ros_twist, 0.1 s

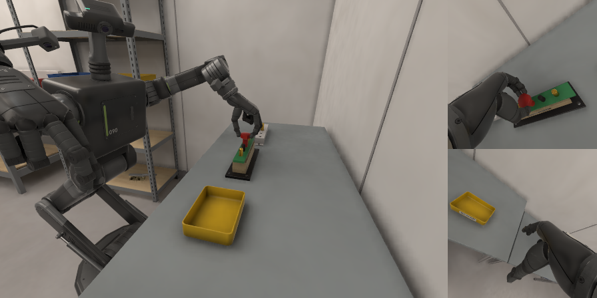R 424 -402 207, 0 0 -100, 100 0 0, 96, tips 15 -12 123, 23 106 124, 6 106 125, -10 40 66, -21 39 60. L 548 103 112, 0 0 -100, -97 -24 0, 28, tips 15 -25 124, 24 -68 125, 6 -68 125, -10 -42 56, -22 -42 51. Base. Camera 726 -554 351, -33 85 -40, 93 36 0

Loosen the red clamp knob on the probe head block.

right_twist: {linear: {x: 0.000, y: 0.000, z: 0.000}, angular: {x: 0.00, y: 0.00, z: 0.00}}
right_gripper: {position: 0.096}
right_thumb: {thumb_x: 0.000, thumb_y: 0.000, thumb_z: 0.000}
right_index: {index_x: 0.000, index_y: 0.000, index_z: 0.000}
right_middle: {middle_x: 0.000, middle_y: 0.000, middle_z: 0.000}
right_ring: {ring_x: 0.000, ring_y: 0.000, ring_z: 0.000}
right_little: {little_x: 0.000, little_y: 0.000, little_z: 0.000}
left_twist: {linear: {x: 0.004, y: -0.003, z: -0.001}, angular: {x: 0.01, y: -0.02, z: 2.01}}
left_gripper: {position: 0.012}
left_thumb: {thumb_x: 0.000, thumb_y: -0.018, thumb_z: 0.001}
left_index: {index_x: 0.001, index_y: 0.010, index_z: 0.000}
left_middle: {middle_x: 0.006, middle_y: 0.001, middle_z: -0.010}
left_ring: {ring_x: 0.000, ring_y: 0.000, ring_z: 0.000}
left_little: {little_x: 0.000, little_y: 0.000, little_z: 0.000}
cmd_vel: {linear: {x: 0.000, y: 0.000}, angular: {z: 0.00}}
